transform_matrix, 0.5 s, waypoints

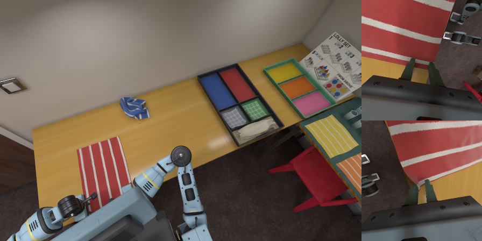R 402 -32 843, 41 0 -91, 91 0 41, 18. L 406 203 834, 0 0 -100, -100 1 0, 35. Base. Camera 185 -186 1943, 41 -22 -89, -41 -91 4
right matrix: 0.003 0.913 0.407 0.402 1.000 -0.004 0.002 -0.032 0.004 0.407 -0.913 0.843; gripper: 0.018
left matrix: -0.005 -1.000 -0.003 0.406 -1.000 0.005 0.002 0.203 -0.002 0.003 -1.000 0.834; gripper: 0.035
base: 0.000 0.000 0.000

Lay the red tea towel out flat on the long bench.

right matrix: 0.001 0.909 0.417 0.402 1.000 -0.003 0.003 -0.032 0.004 0.417 -0.909 0.849
left matrix: -0.005 -1.000 -0.002 0.404 -1.000 0.005 -0.004 0.204 0.004 0.002 -1.000 0.838
